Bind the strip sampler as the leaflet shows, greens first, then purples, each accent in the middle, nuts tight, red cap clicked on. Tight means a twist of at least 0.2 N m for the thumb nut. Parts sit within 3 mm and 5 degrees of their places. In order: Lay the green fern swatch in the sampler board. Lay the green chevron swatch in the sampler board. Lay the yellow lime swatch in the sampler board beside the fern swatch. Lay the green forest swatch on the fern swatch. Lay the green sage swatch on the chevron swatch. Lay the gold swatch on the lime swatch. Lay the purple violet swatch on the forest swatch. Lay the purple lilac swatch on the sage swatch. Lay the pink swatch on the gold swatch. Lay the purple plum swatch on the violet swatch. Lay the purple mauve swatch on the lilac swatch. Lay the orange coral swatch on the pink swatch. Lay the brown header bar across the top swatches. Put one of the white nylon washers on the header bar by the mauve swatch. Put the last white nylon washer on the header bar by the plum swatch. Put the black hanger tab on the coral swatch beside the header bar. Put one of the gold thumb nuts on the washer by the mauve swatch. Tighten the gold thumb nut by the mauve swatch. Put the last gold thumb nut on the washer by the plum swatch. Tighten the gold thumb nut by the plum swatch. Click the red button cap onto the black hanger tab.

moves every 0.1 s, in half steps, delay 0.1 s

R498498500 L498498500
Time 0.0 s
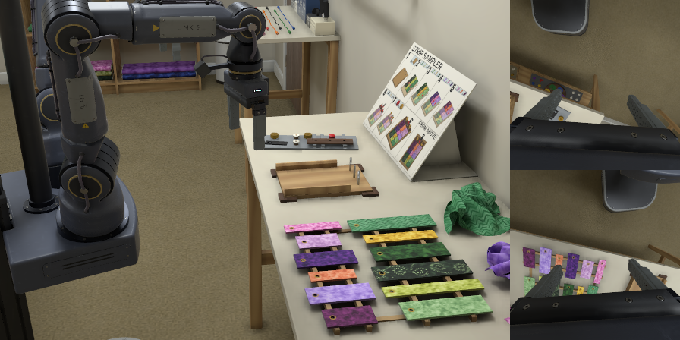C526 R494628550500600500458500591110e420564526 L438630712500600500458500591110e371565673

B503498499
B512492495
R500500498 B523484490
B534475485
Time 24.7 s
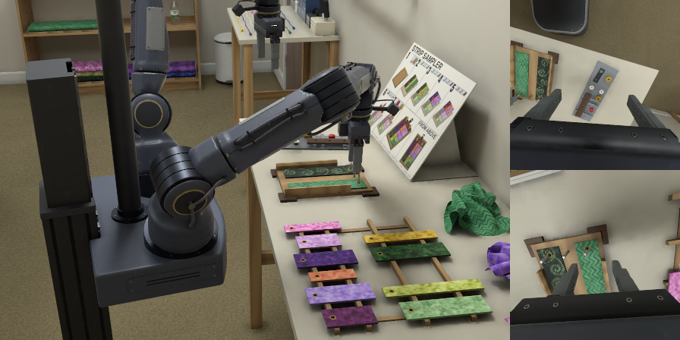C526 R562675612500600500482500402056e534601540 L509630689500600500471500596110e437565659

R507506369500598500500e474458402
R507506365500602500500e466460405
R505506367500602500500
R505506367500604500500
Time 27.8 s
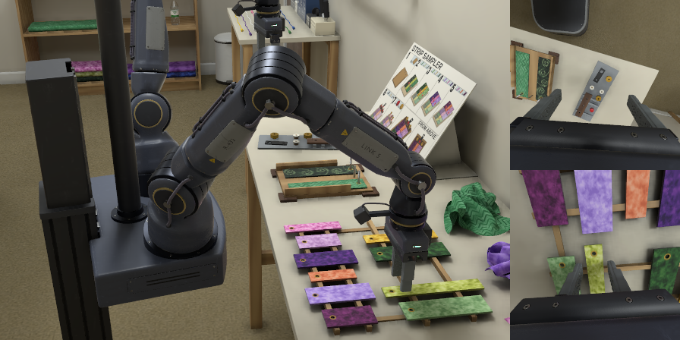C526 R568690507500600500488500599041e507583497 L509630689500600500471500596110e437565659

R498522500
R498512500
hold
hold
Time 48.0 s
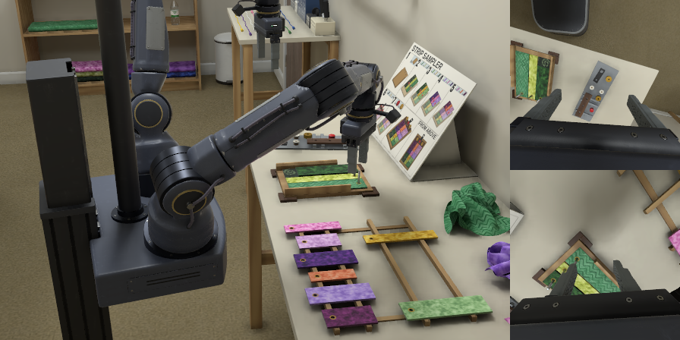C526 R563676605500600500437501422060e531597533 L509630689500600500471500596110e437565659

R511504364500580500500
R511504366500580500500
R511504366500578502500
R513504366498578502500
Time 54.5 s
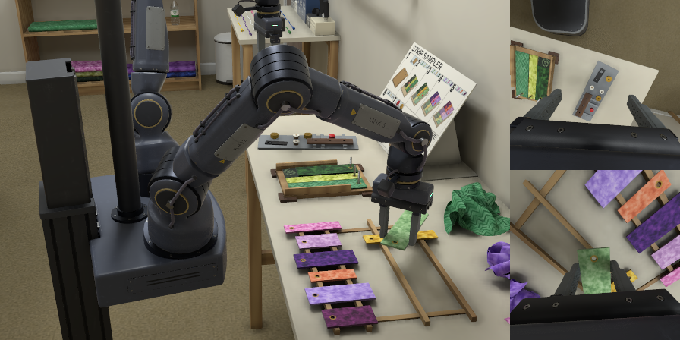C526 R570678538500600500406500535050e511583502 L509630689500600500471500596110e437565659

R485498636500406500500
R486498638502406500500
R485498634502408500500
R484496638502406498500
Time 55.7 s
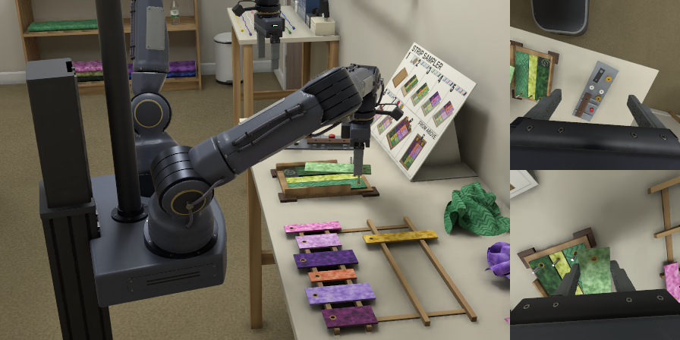C526 R562678620500600500502500400050e536606545 L509630689500600500471500596110e437565659

R496516539502472500500
R497520514502488498500
R500514500
hold
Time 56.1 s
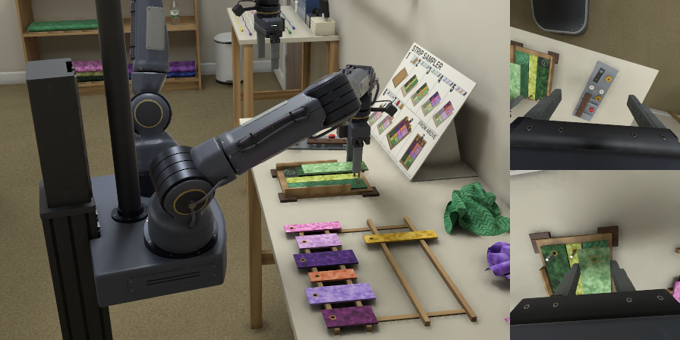C526 R562681623500600500511500401050e537609550 L509630689500600500471500596110e437565659

R498500498
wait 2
R500502496500498500500
R500504496
R500510496
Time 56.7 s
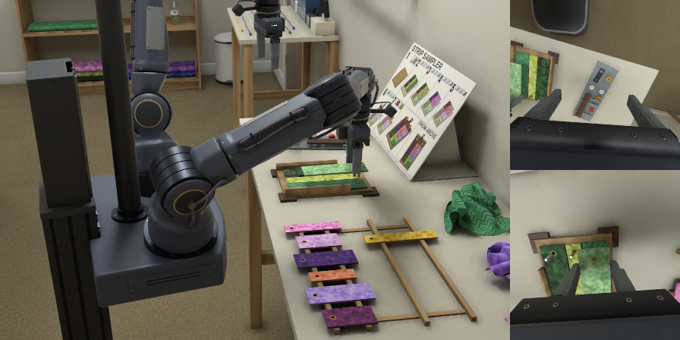C526 R562682623500600500512500401050e537609550 L509630689500600500471500596110e437565659

R500512496
R498518496
R498524498
R500530498
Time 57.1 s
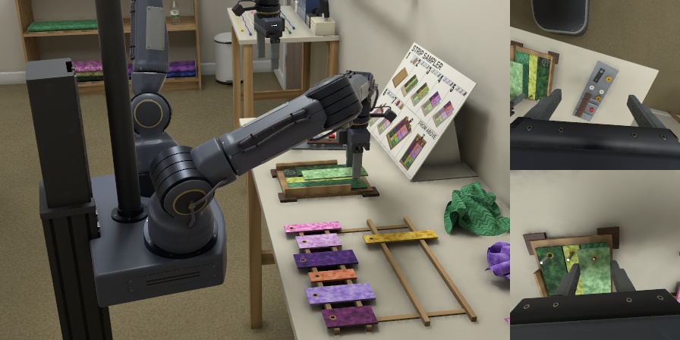C526 R562686623500600500511500401050e537611550 L509630689500600500471500596110e437565659

R500532498
R498526498
R498520498500500500514
R498510498500500500506
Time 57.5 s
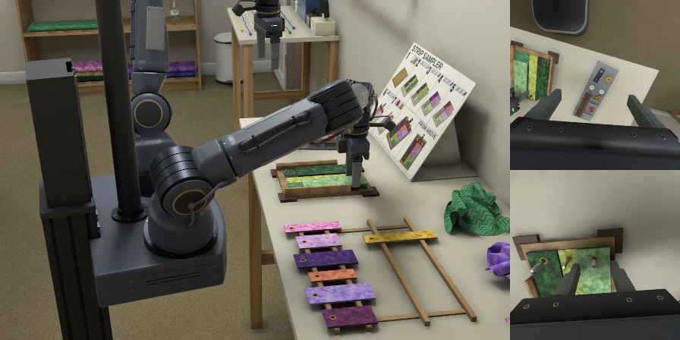C526 R562692623500600500512500401050e538613551 L509630689500600500471500596110e437565659

hold
hold
hold
hold
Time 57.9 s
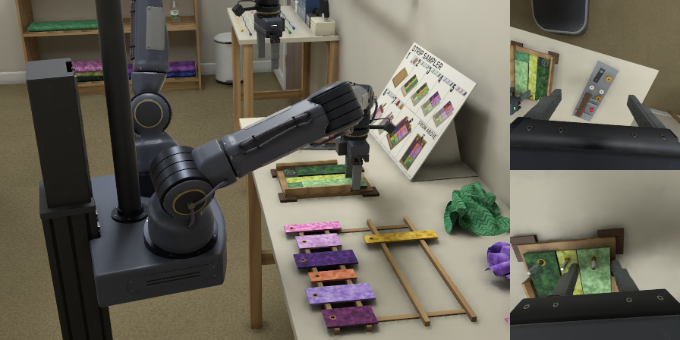C526 R562692623500600500511500401056e538613551 L509630689500600500471500596110e437565659

hold
hold
hold
R500498498
R500498496
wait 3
R498482498
R498464498
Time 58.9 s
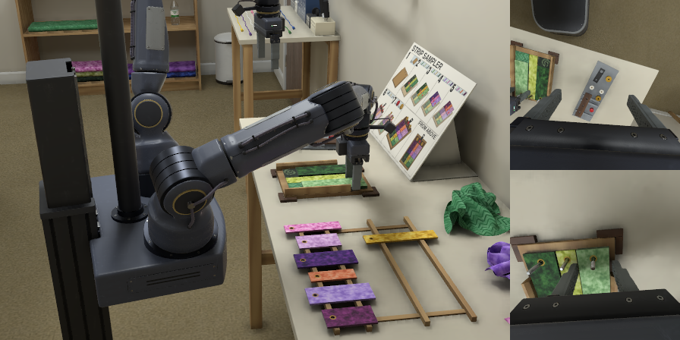C526 R562692623500600500511500401056e538613550 L509630689500600500471500596110e437565659

R498438498
R499428494500508500485e491476491
R501434470500536500500
R503452445500570502500
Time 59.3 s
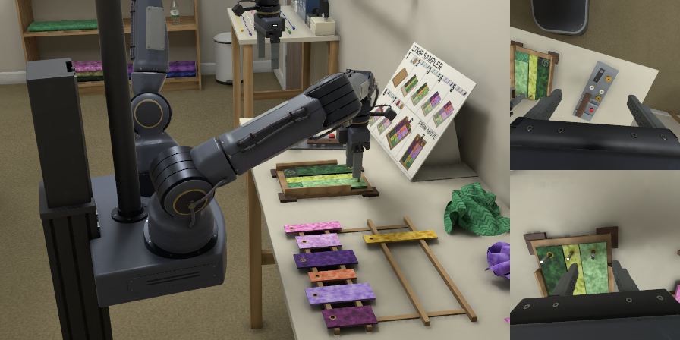C526 R562679621501600500502500400056e536607547 L509630689500600500471500596110e437565659

R505476425500594500500
R504496421500602500500
R504506417500608500500
R504506417500610502500
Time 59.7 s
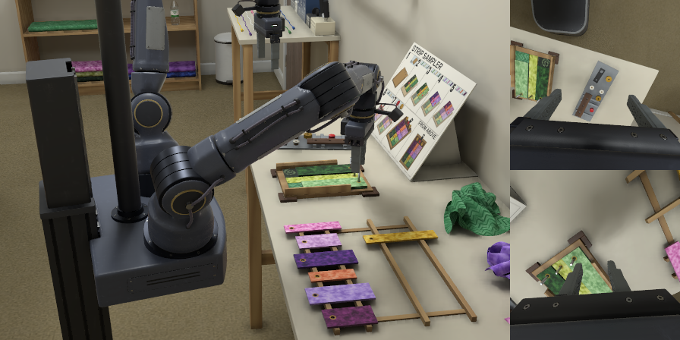C526 R563676605501600500437501423041e532598536 L509630689500600500471500596110e437565659

R504506417500610502500e477470450
R506506417500610500500e475470452
R506506417500610500500e472470457
R504504417500608500500e470468463
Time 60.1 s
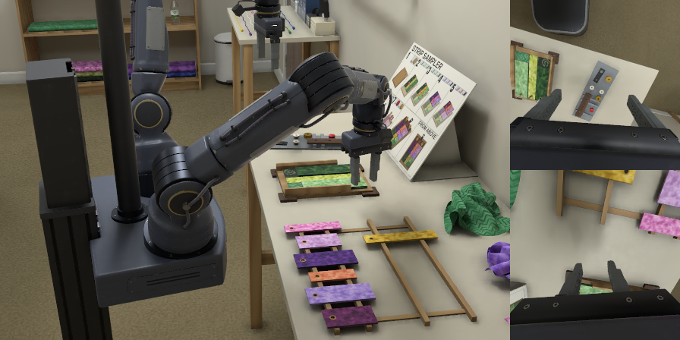C526 R565678588500600500400501490041e526591526 L509630689500600500471500596110e437565659

R504506419500608500500
R504506417500610500500
R504506417500610502500
R504506419500606502500
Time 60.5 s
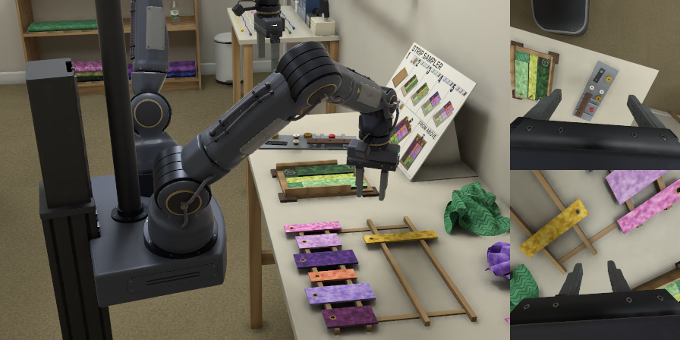C526 R565679574500600500416500554041e520584519 L509630689500600500471500596110e437565659

R504506423500600500500
R504506435500588500500
R503516445500574500500
R500526460500552500500
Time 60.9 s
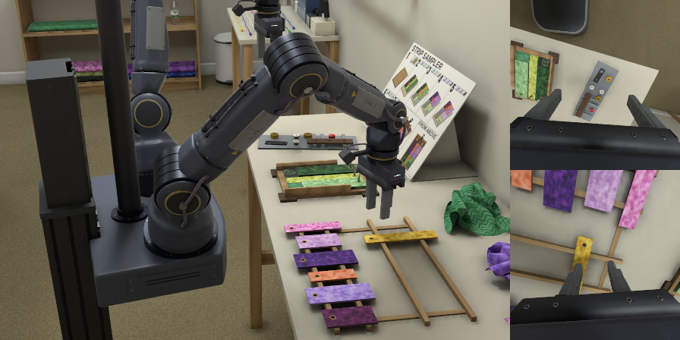C526 R567681559500600500469500595041e515581516 L509630689500600500471500596110e437565659

R500530476500530500500
R499528488e512512497
R498516498500502500500e510512497
R498504500e506506499
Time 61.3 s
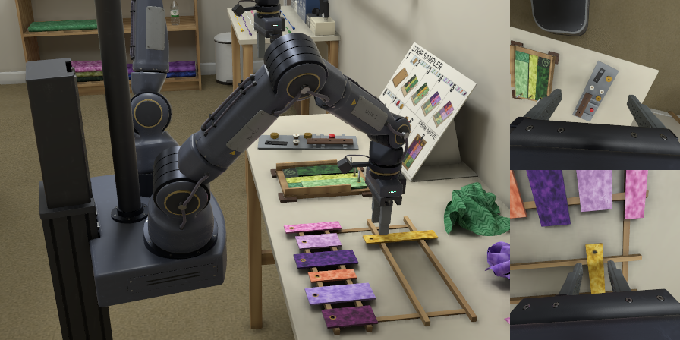C526 R567687555500600500488500599041e516582516 L509630689500600500471500596110e437565659

Re502502502
hold
R500502500
R500512500
R500526500
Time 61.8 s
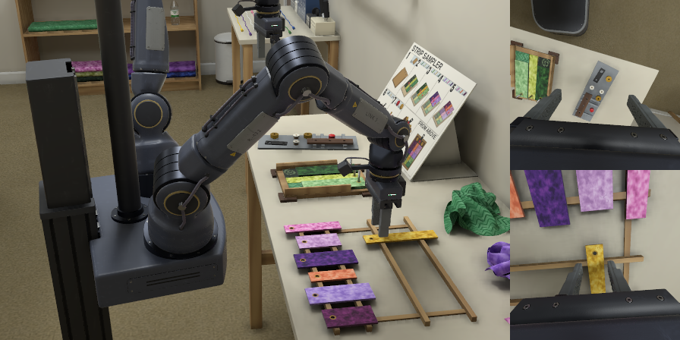C526 R567688555500600500488500599041e517583516 L509630689500600500471500596110e437565659

R498530500
R500524500
R498512498
hold
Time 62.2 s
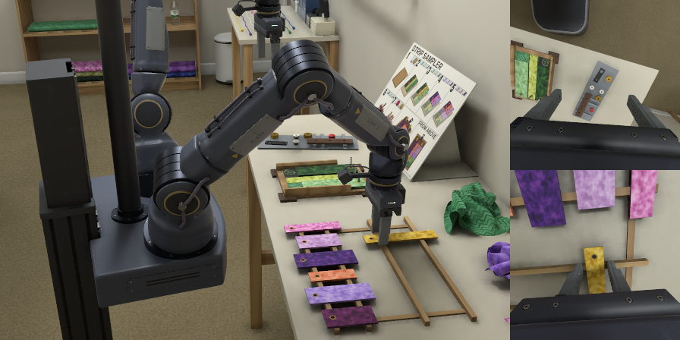C526 R567693555500600500488500599041e519585517 L509630689500600500471500596110e437565659

hold
R498498500500502500485
hold
hold
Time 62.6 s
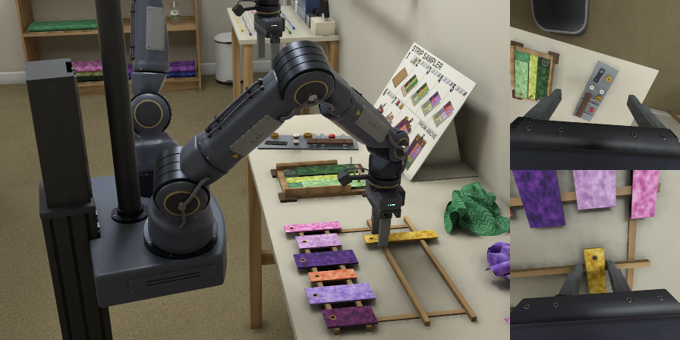C526 R567693555500600500489500599041e519585517 L509630689500600500471500596110e437565659

hold
hold
hold
hold
R500488500
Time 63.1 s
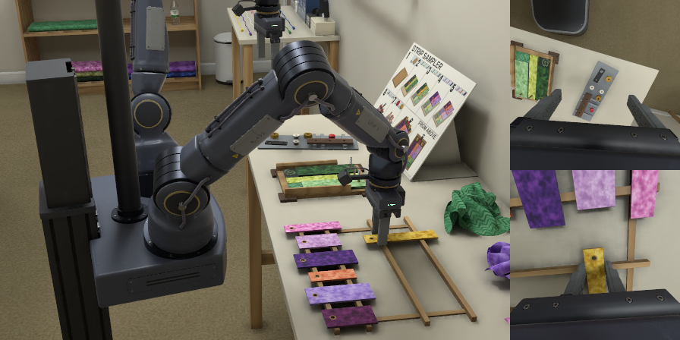C526 R567693555500600500489500599031e519585517 L509630689500600500471500596110e437565659

R500476500
R498460500
R498450498
R498448498
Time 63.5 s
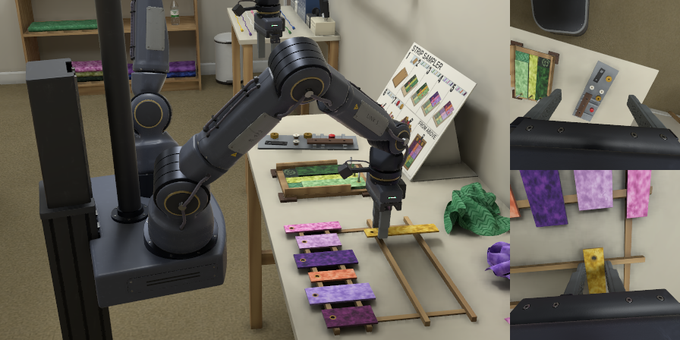C526 R567686555500600500489500599031e516582516 L509630689500600500471500596110e437565659

R498454500
R498464500
R498476500
R498488498
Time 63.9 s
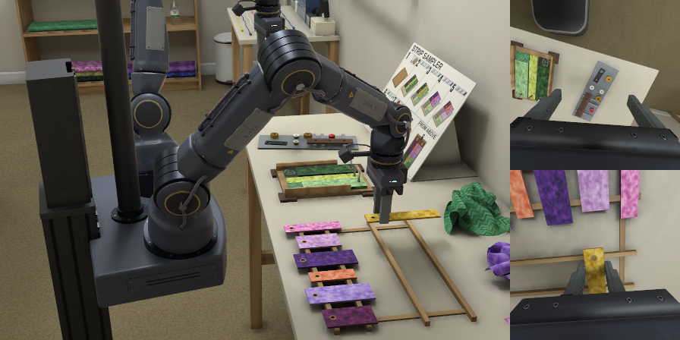C526 R567679555500600500489500599031e513580515 L509630689500600500471500596110e437565659

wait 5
R498500500
hold
hold
hold
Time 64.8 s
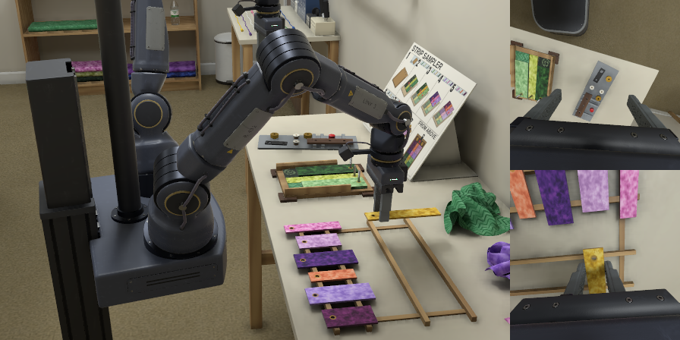C526 R567678555500600500489500599031e512579515 L509630689500600500471500596110e437565659

R497498510500488498500
R496498522500474498500
R496498539500454500500
R495498553500438500500
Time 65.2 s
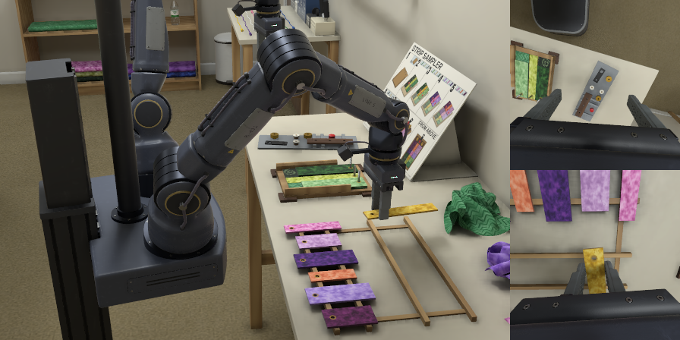C526 R567678559500600500472500596031e514580516 L509630689500600500471500596110e437565659

R493498569500422500500e530522515
R490498577500412500500
R492498581500406500500
R492498583500404500500
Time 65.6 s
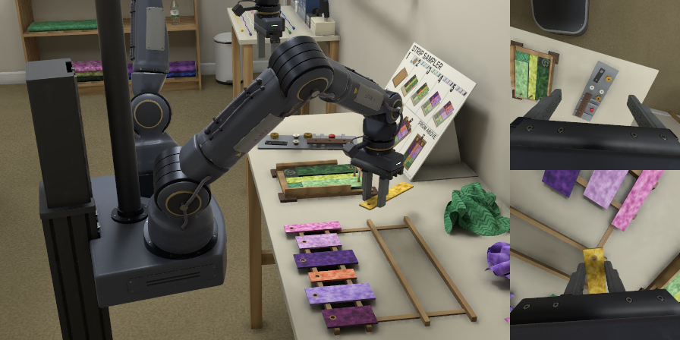C526 R565678577500600500417500556031e520585521 L509630689500600500471500596110e437565659

R492498583500404498500
R490498583502402498500
R490498583502402500500
R492498583500402500500
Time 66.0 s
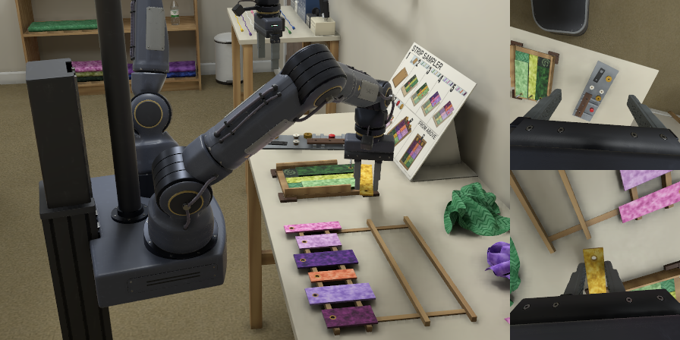C526 R564678592500600500400500499031e527591529 L509630689500600500471500596110e437565659

R492498583500402498500e535542549
R492498581500404498500
R492498581500404500500
R490498581500404500500
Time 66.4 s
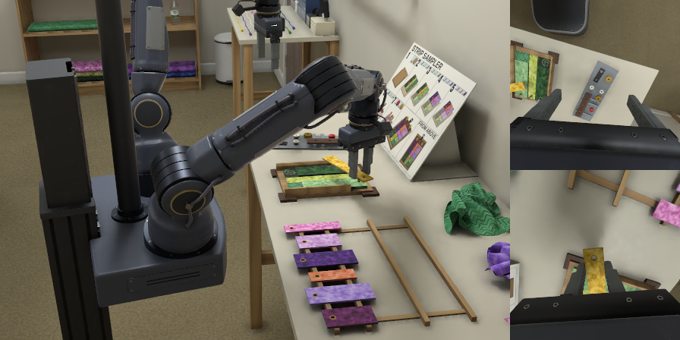C526 R563678609500600500424500436031e533599539 L509630689500600500471500596110e437565659

R490498583500402500500
R492498581502404500500
R493498573502414500500
R494500561502426498500
